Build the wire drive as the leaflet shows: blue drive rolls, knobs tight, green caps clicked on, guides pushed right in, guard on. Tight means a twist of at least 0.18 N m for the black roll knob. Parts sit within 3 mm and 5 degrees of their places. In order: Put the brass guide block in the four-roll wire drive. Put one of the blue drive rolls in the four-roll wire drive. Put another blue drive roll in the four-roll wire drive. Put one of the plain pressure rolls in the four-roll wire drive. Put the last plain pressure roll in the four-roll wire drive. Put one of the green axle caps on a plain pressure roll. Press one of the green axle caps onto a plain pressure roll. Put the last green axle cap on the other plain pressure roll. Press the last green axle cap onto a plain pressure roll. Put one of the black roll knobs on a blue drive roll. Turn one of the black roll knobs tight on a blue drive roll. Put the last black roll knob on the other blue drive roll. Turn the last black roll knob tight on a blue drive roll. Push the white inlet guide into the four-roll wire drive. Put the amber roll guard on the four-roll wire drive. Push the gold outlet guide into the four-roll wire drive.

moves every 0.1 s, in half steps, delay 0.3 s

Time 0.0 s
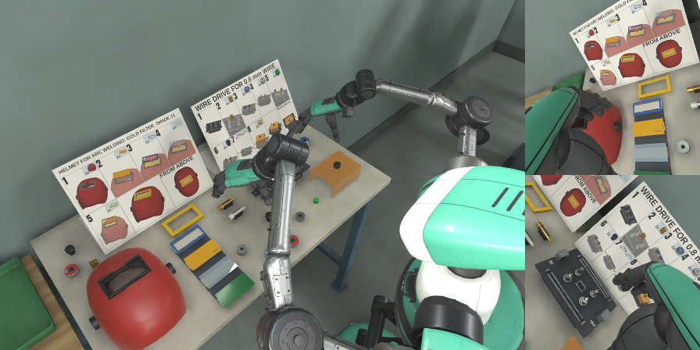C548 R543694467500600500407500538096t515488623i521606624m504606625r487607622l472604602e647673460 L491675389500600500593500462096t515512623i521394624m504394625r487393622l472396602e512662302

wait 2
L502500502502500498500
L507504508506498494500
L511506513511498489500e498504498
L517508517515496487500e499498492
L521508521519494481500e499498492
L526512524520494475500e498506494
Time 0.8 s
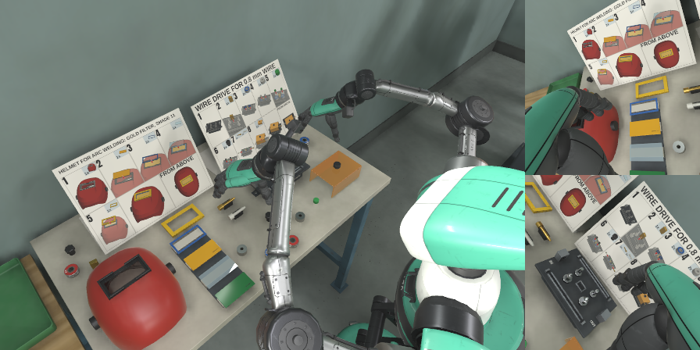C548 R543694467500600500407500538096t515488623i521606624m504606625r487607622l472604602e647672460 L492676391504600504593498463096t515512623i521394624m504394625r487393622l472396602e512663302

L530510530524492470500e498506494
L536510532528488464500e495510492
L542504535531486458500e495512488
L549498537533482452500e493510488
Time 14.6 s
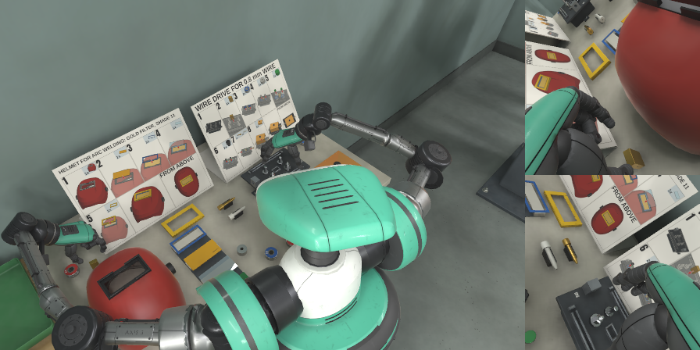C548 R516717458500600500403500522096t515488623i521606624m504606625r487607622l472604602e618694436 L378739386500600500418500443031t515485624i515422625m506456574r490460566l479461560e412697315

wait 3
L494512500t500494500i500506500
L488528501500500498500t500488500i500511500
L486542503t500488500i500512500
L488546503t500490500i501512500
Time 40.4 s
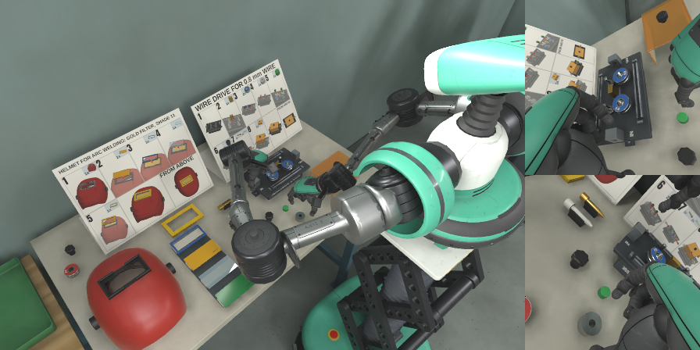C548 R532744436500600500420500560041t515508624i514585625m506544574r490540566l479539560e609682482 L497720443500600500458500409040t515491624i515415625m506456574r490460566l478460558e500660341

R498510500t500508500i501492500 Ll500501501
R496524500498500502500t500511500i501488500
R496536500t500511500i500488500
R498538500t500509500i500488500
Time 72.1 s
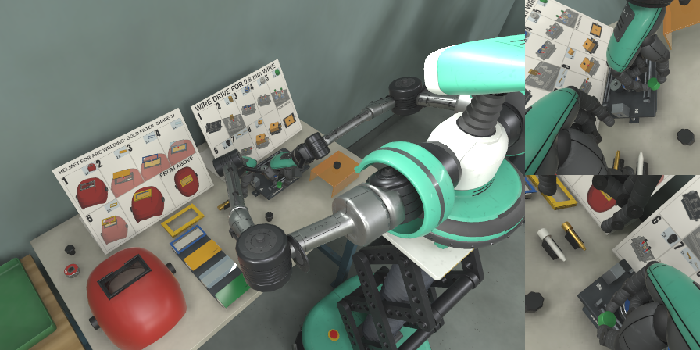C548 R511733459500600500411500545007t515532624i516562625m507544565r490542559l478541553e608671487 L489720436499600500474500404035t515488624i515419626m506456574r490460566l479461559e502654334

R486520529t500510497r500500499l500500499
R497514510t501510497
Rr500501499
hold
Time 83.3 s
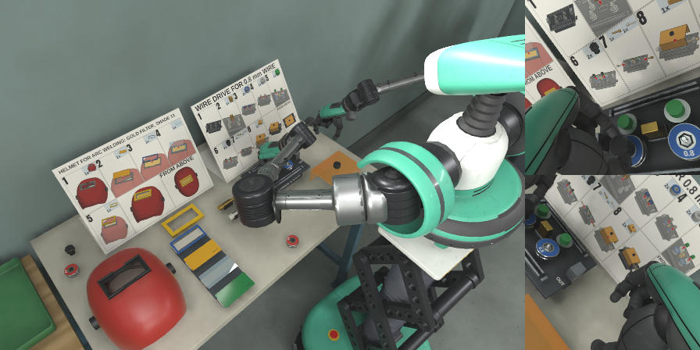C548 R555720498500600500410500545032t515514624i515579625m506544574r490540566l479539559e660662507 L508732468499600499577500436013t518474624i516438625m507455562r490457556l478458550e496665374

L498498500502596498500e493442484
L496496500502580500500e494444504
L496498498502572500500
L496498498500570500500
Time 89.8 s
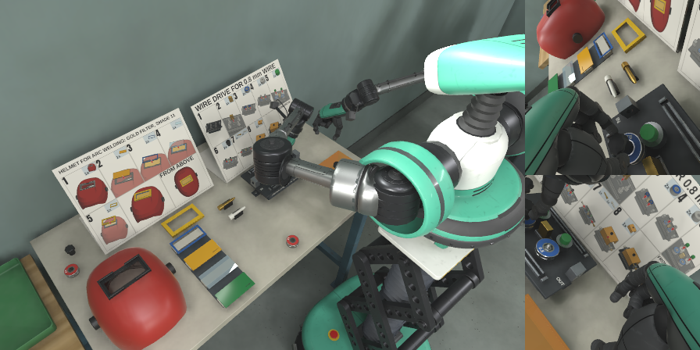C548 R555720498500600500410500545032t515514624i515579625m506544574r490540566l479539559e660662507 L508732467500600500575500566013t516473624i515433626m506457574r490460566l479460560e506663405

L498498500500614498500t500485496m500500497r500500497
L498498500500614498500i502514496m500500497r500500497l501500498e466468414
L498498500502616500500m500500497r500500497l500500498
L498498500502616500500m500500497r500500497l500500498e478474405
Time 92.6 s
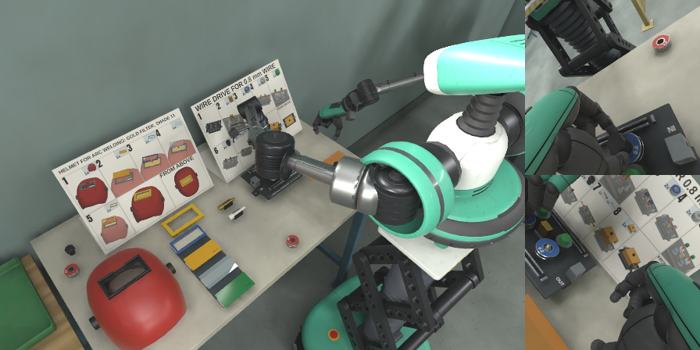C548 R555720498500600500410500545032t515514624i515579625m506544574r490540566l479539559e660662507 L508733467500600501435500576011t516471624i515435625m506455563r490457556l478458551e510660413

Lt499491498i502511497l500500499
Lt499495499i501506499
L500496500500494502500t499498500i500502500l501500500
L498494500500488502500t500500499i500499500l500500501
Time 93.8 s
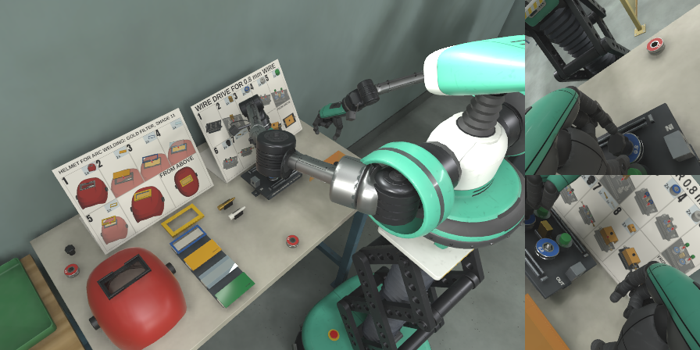C548 R555720498500600500410500545032t515514624i515579625m506544574r490540566l479539559e660662507 L508732468499600500412499547018t515476624i515431625m506455563r490457556l478458552e504661404

L498498500504372500500
L498498500504376500500
L500498500504396498500e489470421
L502498500504416498500t500501500m500501502r500501502l501500501
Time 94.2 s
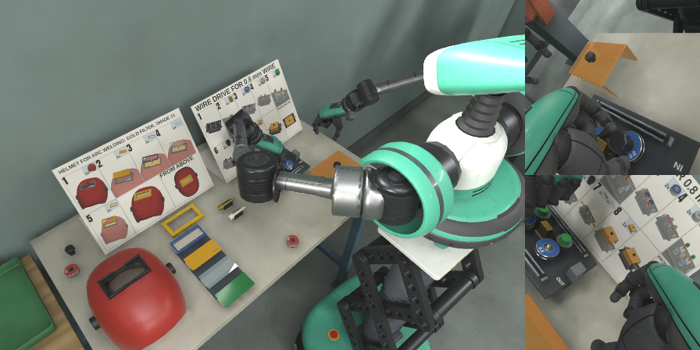C548 R555720498500600500410500544032t515514624i515579625m506544574r490540566l479539559e660662507 L507732468498600500408498461018t515476624i515430625m506455563r490457556l478458552e496658381

L502498500502426500500m500501505l500500503e496456474
L502500498500430500500i500499500m500502507r500502506l501502505
L502498500502434500500m500501507r500501504l500501503e499478486
L502498500502438500500m500500505l501502504
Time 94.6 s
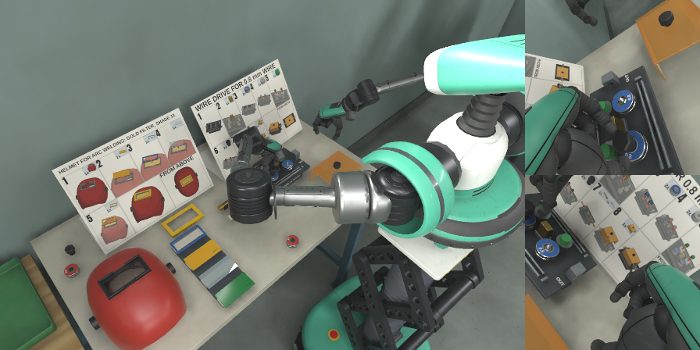C548 R555720498500600500410500545032t515514624i515579625m506544574r490540566l479539559e660662507 L507732468499600500454500411018t515476624i515430625m506456564r490458557l478458552e494652369

L500500498500438500500t500501501m500499503r500500502
L498498500500432500500m500500502r500500502l501501503
L498498500500420502500m500500502r500500502
L500498500502408502500r500500502
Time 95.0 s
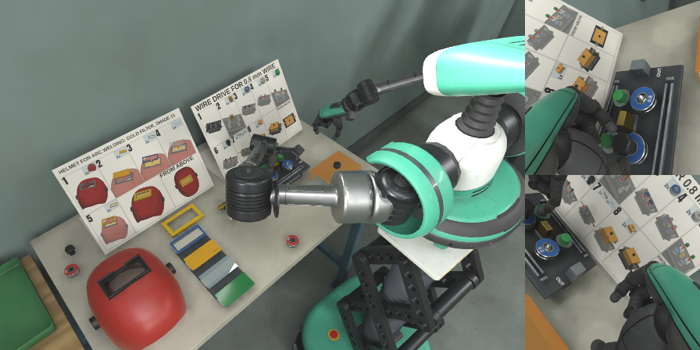C548 R555720498500600500410500544032t515514624i515579625m506544574r490540566l479539559e660663507 L508732467500600500498500400019t515477624i515429625m506457572r490459562l478460557e494649367

L500498500502394502500
L500500500502382500500r500500501
L502500500500374500500r500501501e517526599
L502500500498372502500
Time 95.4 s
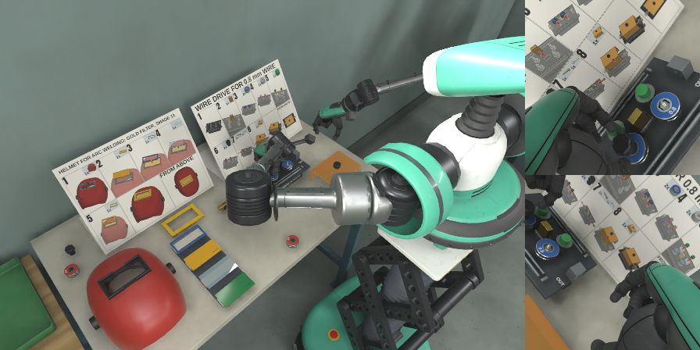C548 R555720498500600500410500545032t515514624i515579625m506544574r490540566l479539559e660663507 L507732467500600500553500415020t515477625i515429625m506457574r490459565l479461559e494654371

L502498500498372502500e535528608
L504502498498374500500
L504500498498374500500t501498499
L506504498496374498500e543518579
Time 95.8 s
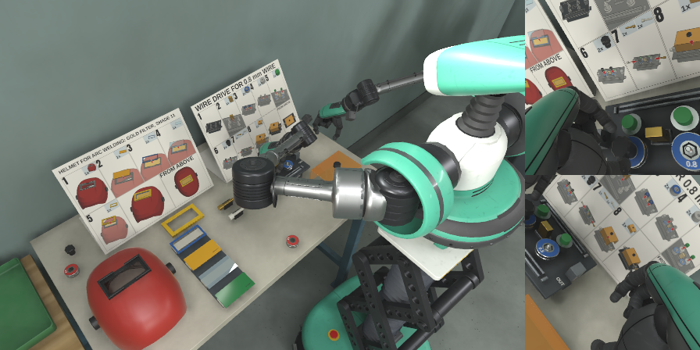C548 R555720498500600500410500545032t515514624i515579625m506544574r490540566l479539559e660662507 L507732467500600502599501486020t515478625i515429625m506457574r490460566l479461559e499660391

L504502498496408498500e532494560
L502498500498456500500
Lt500501500
L502500498500498498500
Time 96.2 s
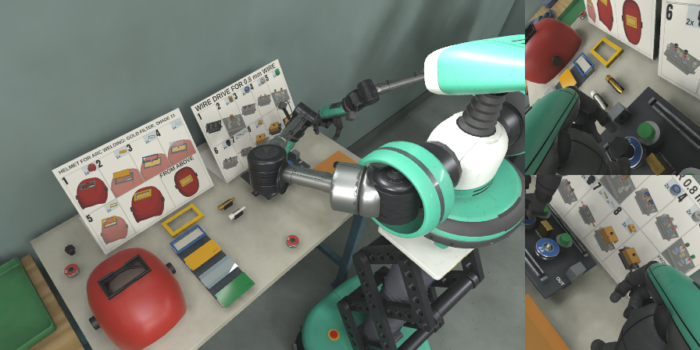C548 R555720498500600500410500545032t515514624i515579625m506544574r490540566l479539559e660662507 L508732467499600501575500566019t515477624i515429625m506457574r490460566l479461559e506664405

hold
hold
L502502502498504498500t500496500i500505500
L506504502498506498500
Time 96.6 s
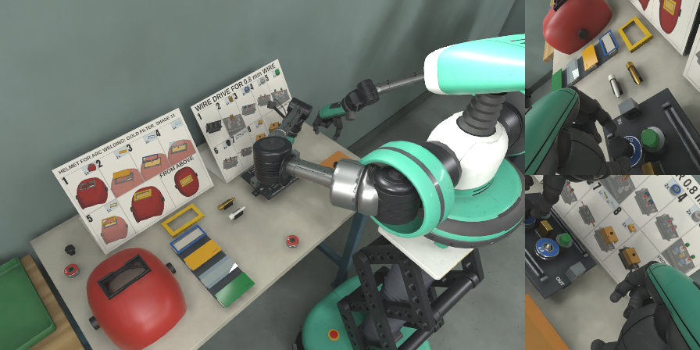C548 R555720498500600500410500545032t515514624i515579625m506544574r490540566l479539559e660662507 L508732467499600501567500574019t515477624i515429625m506457574r490460566l479461559e507664406

L506504502498508498500i500505500
L504502500500510498500t500497500i500505500
L500500498500516500500t500497500i499500500
L500500498500524500500
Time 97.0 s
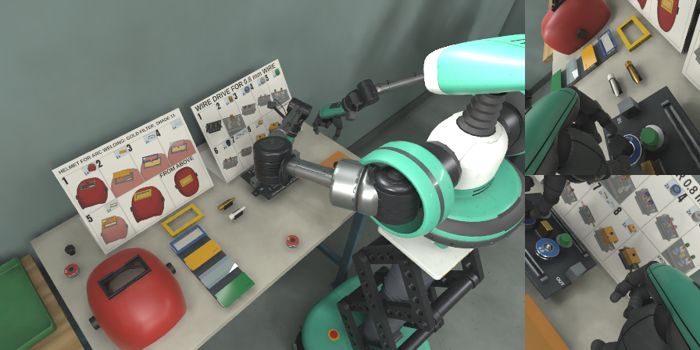C548 R555720498500600500410500545032t515514624i515579625m506544574r490540566l479539559e660662507 L508732467500600500569500572014t515474624i515433625m506457574r490460566l479461559e507664407

L498500500500552500500i501505499
L498500500502586500500t500492498i502511497m500500498r500499498l500500498e469470456
L498498500502608500500t501487496i503517495m500500497r500500497l501500497
L498498500502614498500t501485496m500500497r500500497
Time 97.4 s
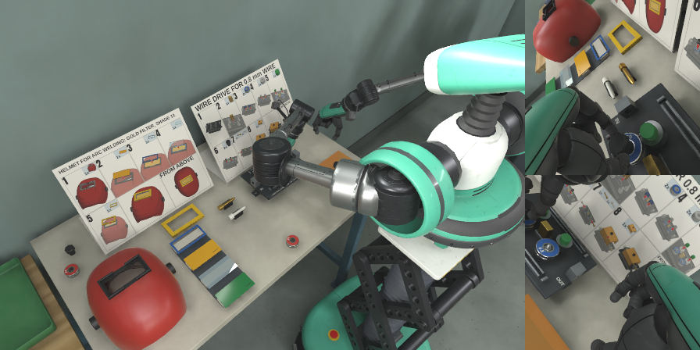C548 R555720498500600500410500545032t515514624i515579625m506544574r490540566l479539559e660662507 L509733467501600499579500561012t516472624i515433626m507457574r490460566l479461559e505663404

L498498500500614498500m500500497r500500497l501499497e467468418
L498498502502614500500m500500497r500500497
L498498502502614500500m500500497r500500497l500500498e476470405
L498498502502614498500m500500497r500500497l500500498
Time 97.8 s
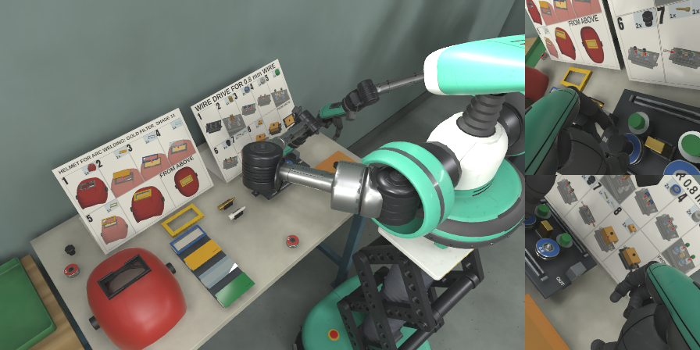C548 R555720498500600500410500544032t515514624i515579625m506544574r490540566l479539559e660662507 L508733467501600499600499491011t516472624i516436625m507457571r490460563l479461557e498656390

L498498502502614498500
L500500500502612498500m500500497r500499497l500499498e496474446
L498500500502598498500e498458474
L498498502502574498500m500500497l500499498
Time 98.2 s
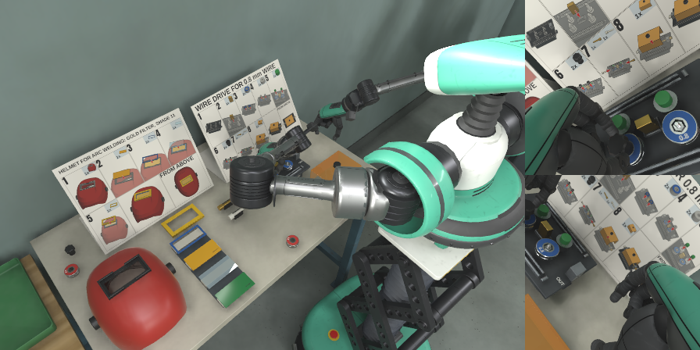C548 R555720498500600500410500545032t515514624i515579625m506544574r490540566l479539559e660662507 L508733467501600499562499422011t516473624i516436625m507456567r490460559l479460554e494651373

L498500502502558498500
L498498502500554498500t501485496m500499498r500499499l500499499e500492506
L496498502500556498500e500522498
L498500502502558498500
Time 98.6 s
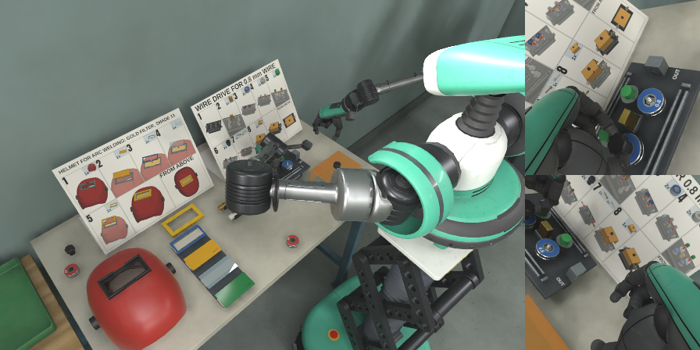C548 R555721498500600500410500544032t515514624i515579625m506544574r490540566l479539559e660663507 L508733467500600499504499400011t516472624i516436625m507456564r490459557l478459551e494645370

L498498500502560498500m500499500r499498499
L498500502502564500500
L498500502500578498500
L498498502500598498500
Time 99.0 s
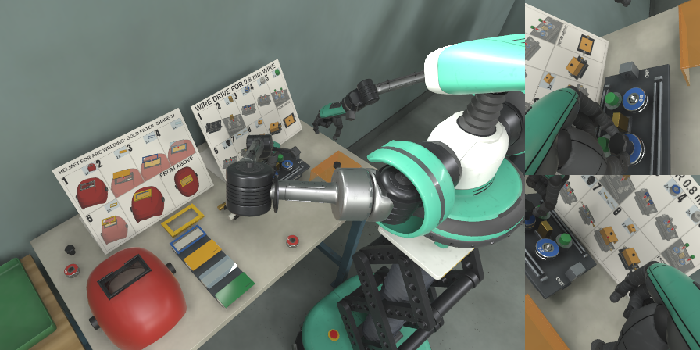C548 R555720498500600500410500545032t515514624i515579625m506544574r490540566l479539559e660661507 L508733468500600500465500406011t517472624i516436625m507455563r490458556l478458551e494650370

L500498502500612498500
L500498502500616498500e523524601
L500498500500616498500
L500498500500616498500
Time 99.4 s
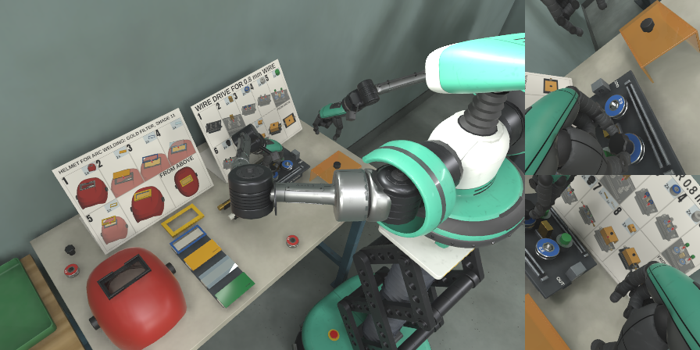C548 R555720498500600500410500545032t515514624i515579625m506544574r490540566l479539559e660661507 L508733468500600500419500442011t517472624i516435625m507455563r490457556l478458551e496658381

L502498500498616498500e553504607
L502498500498616500500
L502498500498616500500
L502498498498614500500e544492563
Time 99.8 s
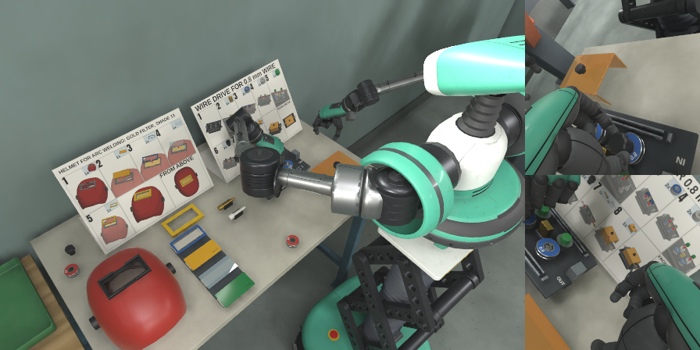C548 R555720498500600500410500545032t515514624i515579625m506544574r490540566l479539559e660662507 L508733468501600501402501519011t517471624i516435625m507455563r490457556l478458551e503661401

L502498498498584500500
L502498500498542502500
hold
hold
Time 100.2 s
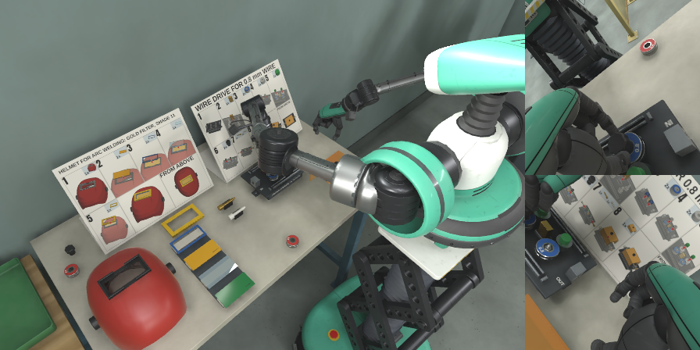C548 R555720498500600500410500545032t515514624i515579625m506544574r490540566l479539559e660662507 L509733467501600501444500583011t517471624i515435625m507455563r490457556l478458551e511659414

L498496498498494502500t499488496i502514496
L496494498500488502500t500494499i501506499
L496494498500480502500t501500500i500499500
L498494498500470502500t501501500
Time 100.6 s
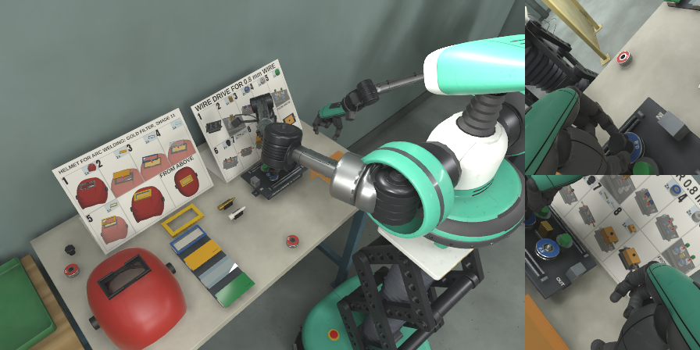C548 R555720498500600500410500544032t515514624i515579625m506544574r490540566l479539559e660662507 L509733467501600500453500588011t517471624i516435625m507455563r490457556l478458551e512659414

L498496498500438502500t501502500i500499500
L498500500502404500500t500502500i500499500e463502450
L498500500502384500500t500504500i500497500
L498498500502380500500
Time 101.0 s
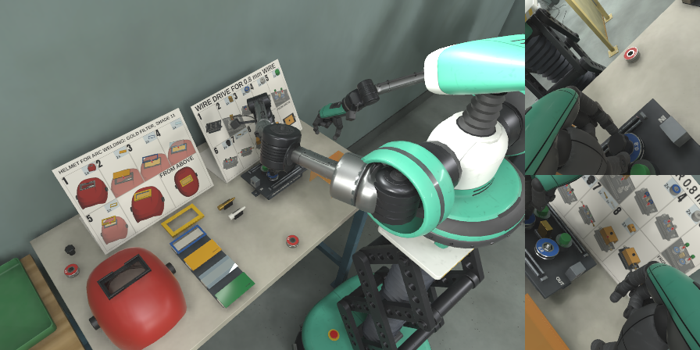C548 R555720498500600500410500545032t515514624i515579625m506544574r490540566l479539559e660662507 L508732467499600500438499578014t517473624i515433626m507455563r490457556l478458551e509660411

L498498500502382498500i500498499e451494397
L498498500502382498500
L498498500502380500500i500501500
L500498500502382500500i500501500m500500501r500501501l500500501e475476395
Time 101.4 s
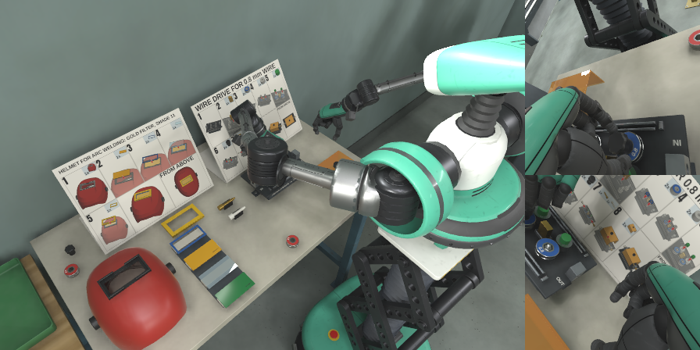C548 R555720498500600500410500544032t515514624i515579625m506544574r490540566l479539559e660662507 L508732468498600500401498511019t517476624i515430626m507455563r490457556l478458551e500660394

L500498500504392500500
L500500500504404500500m500501504r500501503l501502502e492460436
L502500500504414500500m500501505r500501504l501502502
L502498500502426500500t499500500i500499500m500501506l500501502
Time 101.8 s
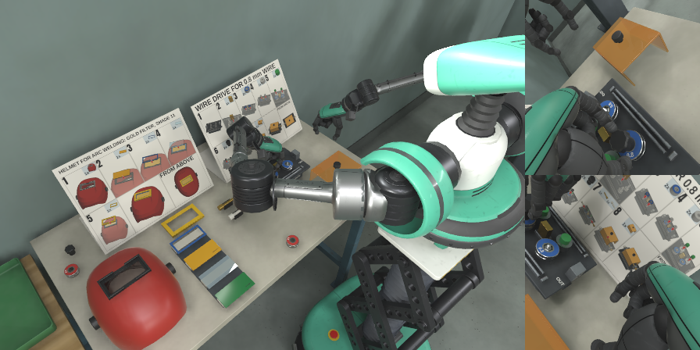C548 R555720498500600500410500544032t515514624i515579625m506544574r490540566l479539559e660662507 L507732468499600499424498435019t517477624i515430625m507455563r490457556l478458551e494655375

L502500498502436500500m500500505l500501505
L502498500502440500500m499501505r500500502e501496486
L502500500500438500500t499500500
L498498498500432500500m500500502r500500502l501500502
